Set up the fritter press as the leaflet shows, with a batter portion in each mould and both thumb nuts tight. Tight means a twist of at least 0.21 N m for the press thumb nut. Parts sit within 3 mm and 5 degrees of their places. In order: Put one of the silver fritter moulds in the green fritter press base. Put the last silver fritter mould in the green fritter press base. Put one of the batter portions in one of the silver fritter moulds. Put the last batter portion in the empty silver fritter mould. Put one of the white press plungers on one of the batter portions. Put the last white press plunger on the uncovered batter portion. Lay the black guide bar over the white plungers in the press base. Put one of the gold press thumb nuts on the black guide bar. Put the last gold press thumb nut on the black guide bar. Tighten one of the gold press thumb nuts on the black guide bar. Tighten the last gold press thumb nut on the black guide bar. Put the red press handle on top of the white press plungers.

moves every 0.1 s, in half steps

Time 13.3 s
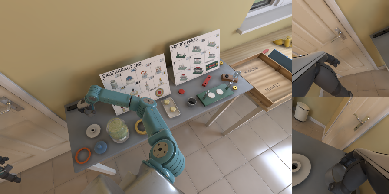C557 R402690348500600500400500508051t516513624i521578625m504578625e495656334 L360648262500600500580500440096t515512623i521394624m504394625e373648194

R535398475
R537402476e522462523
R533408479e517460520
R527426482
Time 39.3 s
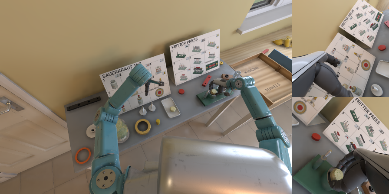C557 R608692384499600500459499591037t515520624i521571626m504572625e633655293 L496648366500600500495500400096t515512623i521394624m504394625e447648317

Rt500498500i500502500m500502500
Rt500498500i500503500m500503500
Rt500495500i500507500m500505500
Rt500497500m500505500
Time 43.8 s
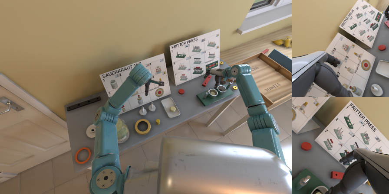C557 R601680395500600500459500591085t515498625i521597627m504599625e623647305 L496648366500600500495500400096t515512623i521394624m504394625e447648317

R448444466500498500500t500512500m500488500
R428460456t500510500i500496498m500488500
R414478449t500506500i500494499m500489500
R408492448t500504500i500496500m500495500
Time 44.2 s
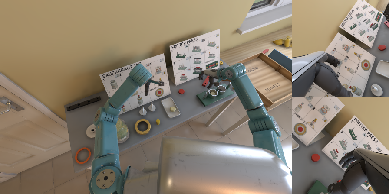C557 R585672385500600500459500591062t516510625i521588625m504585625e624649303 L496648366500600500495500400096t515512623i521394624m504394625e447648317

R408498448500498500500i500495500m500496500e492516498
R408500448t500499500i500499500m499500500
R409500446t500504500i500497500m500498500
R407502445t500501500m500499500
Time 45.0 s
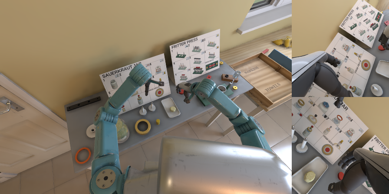C557 R546675363500600501458500591056t516512625i521583625m504583625e613657305 L496648366500600500495500400096t515512623i521394624m504394625e447648317

R436558458
R457576471
R474586484
R488574494
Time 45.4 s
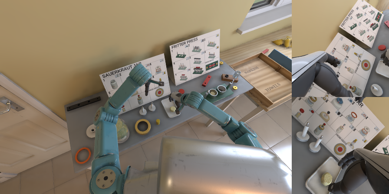C557 R537692357500600500457500590056t516512625i521582625m504583625e608665301 L496648366500600500495500400096t515512623i521394624m504394625e447648317

R495552497
R498526499
hold
hold
hold
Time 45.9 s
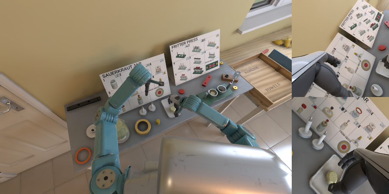C557 R537696357500600501457499590056t516512625i521582625m504583625e608668299 L496648366500600500495500400096t515512623i521394624m504394625e447648317

R501514503499498502500e504498500
R499526506
R500530504
R499526502t500502500i500497500m500497500
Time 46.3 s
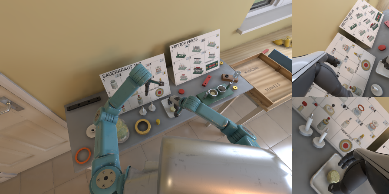C557 R537701358499600500456500590056t516512625i521582625m504583625e609669298 L496648366500600500495500400096t515512623i521394624m504394625e447648317

R500524500t500508500i500492500m500492500
R500520500t500511500i500488500m500488500
Rt500511500i500488500m500488500
Rt500501500i500498500m500499500
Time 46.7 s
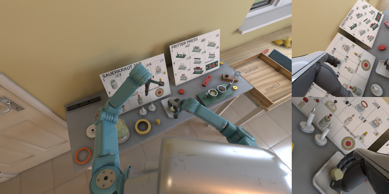C557 R537705358499600500456500590036t516520625i521571626m504572626e608670297 L496648366500600500495500400096t515512623i521394624m504394625e447648317

Rt500505499i500498499m500500499
Rt500510498i500496499m500499499
Ri500494499m500497499
Rt501510498i500492499m500495499
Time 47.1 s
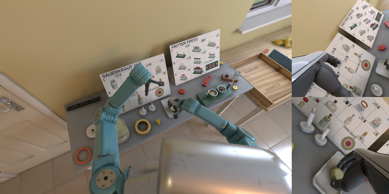C557 R537705358499600500457499590035t515522624i521571625m504572625e608670297 L496648366500600500495500400096t515512623i521394624m504394625e447648317

hold
hold
hold
R500484500
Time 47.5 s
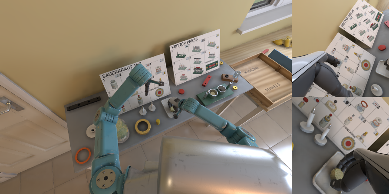C557 R537704358499600500457500590034t516522624i522570626m504571625e608670297 L496648366500600500495500400096t515512623i521394624m504394625e447648317

R500464500
R499442502
R499430502
R502422501
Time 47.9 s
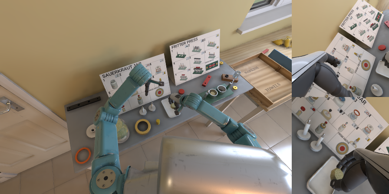C557 R537692358499600500457499590034t516522624i522570626m504571625e608667300 L496648366500600500495500400096t515512623i521394624m504394625e447648317

R503422499
R501436498
R498456499
R498478499
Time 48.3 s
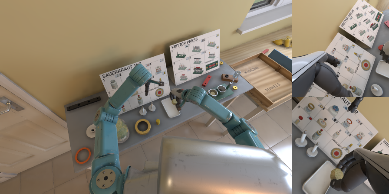C557 R537680358499600500457499590034t516522624i522570626m504571625e607661304 L496648366500600500495500400096t515512623i521394624m504394625e447648317

hold
hold
hold
R509484505
R520468508
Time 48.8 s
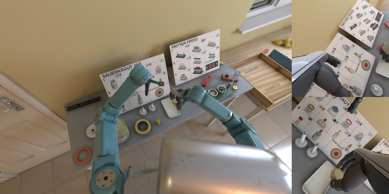C557 R538678358499600500457500590034t516522624i522570626m504571625e608660305 L496648366500600500495500400096t515512623i521394624m504394625e447648317

R547462518498502499500
R570468525
R588478534e556478488
R593488537e558480483
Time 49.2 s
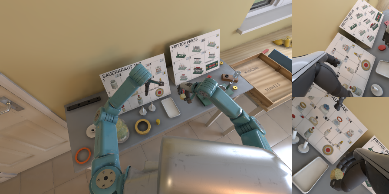C557 R551672363500600500457500590034t516522624i522570626m504571625e615656304 L496648366500600500495500400096t515512623i521394624m504394625e447648317

R597494539
R597498539500502500500
R597500539
R598500537
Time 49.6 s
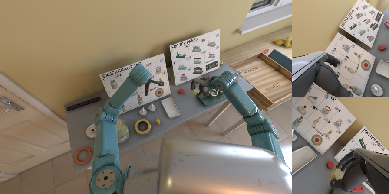C557 R572671371499600499458500591034t516522624i522570626m504571625e626653300 L496648366500600500495500400096t515512623i521394624m504394625e447648317

R597500534
R595500533
R597502534
R598502537501502498500
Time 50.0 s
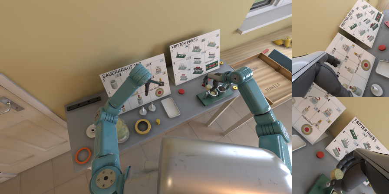C557 R593671379499600499458500591034t516522624i522570626m504571625e632650297 L496648365500600500495500400096t515512623i521394624m504394625e447648317

R598502537
R596504536
R593518534
R585536531
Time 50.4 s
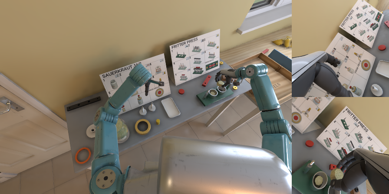C557 R613673386500600499458500591034t516522624i522570626m504571625e633645298 L496648365500600500495500400096t515512623i521394624m504394625e447648317

R568558526500502500500
R546572519
R524566510501502498500
R507548504
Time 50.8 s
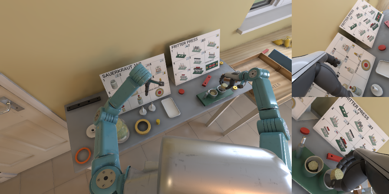C557 R624686391499600499459500591034t516522624i522570626m504571625e630647300 L496648366500600500495500400096t515512623i521394624m504394625e447648317

R502524501
R500508500
hold
hold
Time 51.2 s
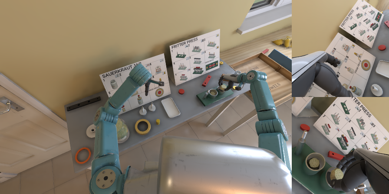C557 R624689391500600500460500591034t516522624i522570626m504571625e630648299 L496648366500600500495500400096t515512623i521394624m504394625e447648317

R499506502501500498500
R495512504
R495514504
R498512504t501508499i499495499m500497500
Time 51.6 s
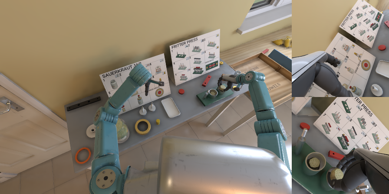C557 R624692391501600500460500592034t516522624i522570626m504571625e629649300 L496648366500600500495500400096t515512623i521394624m504394625e447648317

Rt500503500i500498500m500499500
Rt500499500i500501500m500501500
Rt500499500i500501500
Rt500498500i500502500m500502500
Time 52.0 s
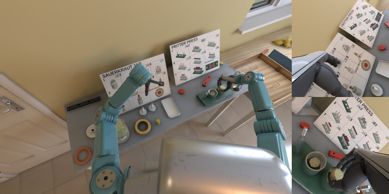C557 R624692391501600500460500591038t516520625i522572626m504573625e629649300 L496648366500600500495500400096t515512623i521394624m504394625e447648317

Rt500498500i500503500m500503500
Rt500495500i500507500m500505500
Rt500496500
Ri500503500
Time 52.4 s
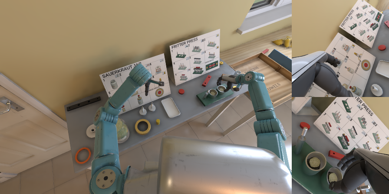C557 R624692391501600500460500591047t515516625i522578626m504578625e629649300 L496648366500600500495500400096t515512623i521394624m504394625e447648317

hold
hold
hold
R494496512t500496500i499504500m500505500
R488494528t500490500i499510500m500511500
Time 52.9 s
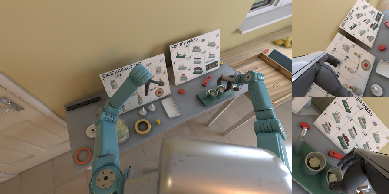C557 R623692392501600500460500591050t515514625i521579626m504579626e628648301 L496648365500600500495500400096t515512623i521394624m504394625e447648317

R486494540t500485500i500515500m500515500
R487496543502500501500t500483500i500516500m500517500
R486500536t500483499i500516499m500517500
R490504520t500487498i500512498m500513499
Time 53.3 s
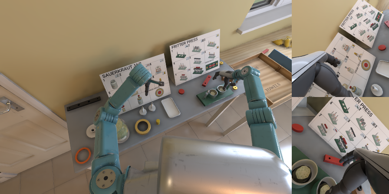C557 R620691400500600500459499591090t515494625i521600626m504600626e616638311 L496648366500600500495500400096t515512623i521394624m504394625e447648317

hold
hold
Rt500499500
hold
hold
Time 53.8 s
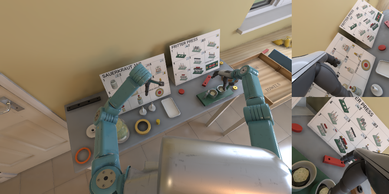C557 R620692401500600501460499591096t515487623i521606624m504607625e614636312 L496648366500600500495500400096t515512623i521394624m504394625e447648317

R505498503502506501500
R508496506506512501500
R510494507510520503500
R512492508513526505500
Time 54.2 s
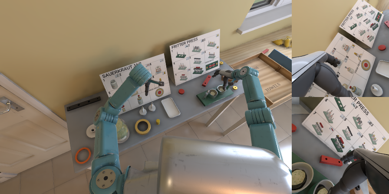C557 R621691402499600505467495594096t515488623i521606624m504607625e619642309 L496648366500600500495500400096t515512623i521394624m504394625e447648317

R511496510513526505500
R511504510513522505500
R507514508509514505500
R505520503504508502500
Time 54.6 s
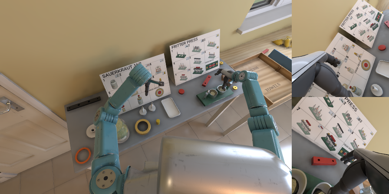C557 R623691405497599513483486598096t515488623i521606624m504607625e623648304 L496648365500600500495500400096t515512623i521394624m504394625e447648317

R502520501
R500516500
R496510503
R495504504
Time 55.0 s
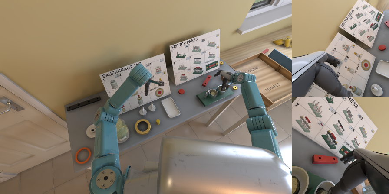C557 R623694405498599514485486598096t515487623i521606624m504607625e622649304 L496648365500600500495500400096t515512623i521394624m504394625e447648317

R495500506
R495500504
R496488503
R497476501t500501500
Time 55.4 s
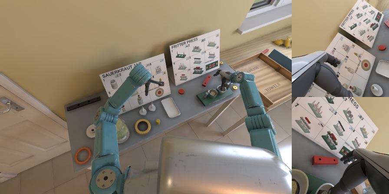C557 R622694406498599513484486598096t515487623i521606624m504607625e621648305 L496648366500600500495500400096t515512623i521394624m504394625e447648317

R501464498
R501458494e522488491
R502460492
R502470492
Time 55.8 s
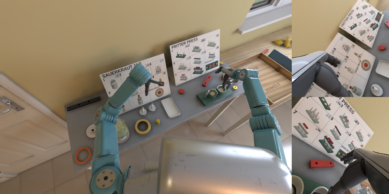C557 R623686405498599514484486598096t515488623i521606624m504607625e625646304 L496648365500600500495500400096t515512623i521394624m504394625e447648317

R501484494
hold
hold
hold
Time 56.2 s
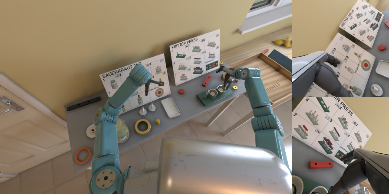C557 R623684404498599514484486598096t515488623i521606624m504607625e626646303 L496648366500600500495500400096t515512623i521394624m504394625e447648317

R494478499500498500500t500508501i500492501m500494500 L484500501e479494496
R484456496t500514501i500486501m500488500 L462500503e454486490
R457446487498496499500t500514502i500486501m500487501 L440500503e431478480
R429450477496492498500t500509501i500488500m500487501 L427500503e418472471
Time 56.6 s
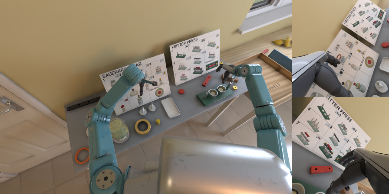C557 R616675402498599513482487597075t515503627i521591626m504594625e627644303 L487648366500600500495500400096t515512623i521394624m504394625e438646314

R408464468496492498500i500488500m500488500 L422500503e415468465
R400480462496494500500t500502498i500489500m500488500 L425498502e423470462
R396492462496494500500t500507499i500489500m500488500 L441498501e446480470
R395500464496492500500t500510500i500495500m500493500 L461498502
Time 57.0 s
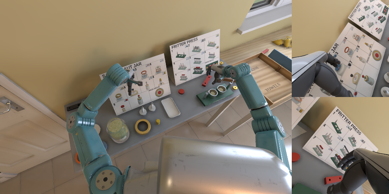C557 R595671394499599511477489597055t515508624i521577626m504579626e627647302 L473648366500600500495500400096t515512623i521394624m504394625e423640307

R397502465496492500500t500511500i500496500m500495500 L480502503
R397502465497494501500t500501500i500497500m500499500
R397502465497494501500t500503499i500495499m500496499 L498500499
R398500463496494498500t500503500i500500499m500498500
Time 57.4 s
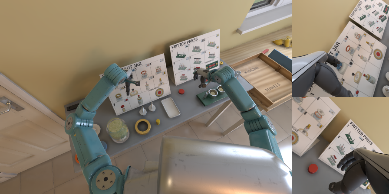C557 R573671387498600508472492596044t515515624i521572625m504575625e621651304 L471648367500600500495500400096t515512623i521394624m504394625e421640306

R398498463496494498500t500505500i500501500
R397498465496494500500t500502500i500501500e457500518
R398500466496494500500t500505499i500497500m500498499
R398498466498492499500t500502500i500501500m501500500
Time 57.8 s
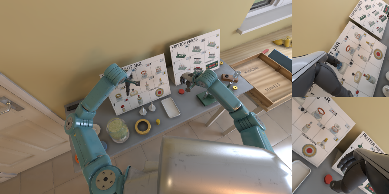C557 R551671379499600506468494595038t515520624i521572625m504573625e612651308 L471648367500600500495500400096t515512623i521394624m504394625e421640306

R398500466498492499500
R398502466496494500500m500501500
R398502463496494500500
R396500462497494501500
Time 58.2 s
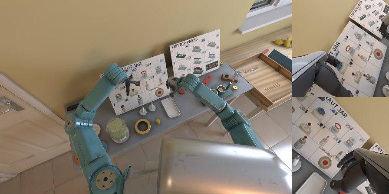C557 R529671371499600503464496593040t515520624i521574625m504574625e598652311 L471648367500600500495500400096t515512623i521394624m504394625e421640306

R399502461498494499500
R400508462498494499500
R406518465497492501500e441486505
R416530470497492501500e458474507
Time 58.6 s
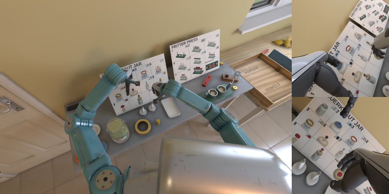C557 R508674363499600502459498591040t515520624i521575625m504574625e584650313 L471648367500600500495500400096t515512623i521394624m504394625e421640306

R444538482497494501500e478476509
R471538492e491488504
R489526499e499496502
hold
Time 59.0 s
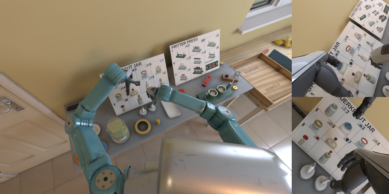C557 R502680362499600501457499590040t515520624i521575625m504574625e580647314 L471648367500600500495500400096t515512623i521394624m504394625e421640306

L500500500
hold
R500502500
R500514500498500499500e504496502
R498528499e505492503
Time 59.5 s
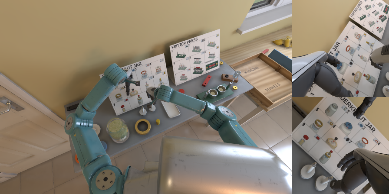C557 R502682361499600500457500590040t515520624i521575625m504574625e581647314 L471648367500600500495500400096t515512623i521394624m504394625e421640306

R498540499e507494504
R499546497500498500500e506498501
R501542498e505506498
R501532498t500503500i500498500m500498500
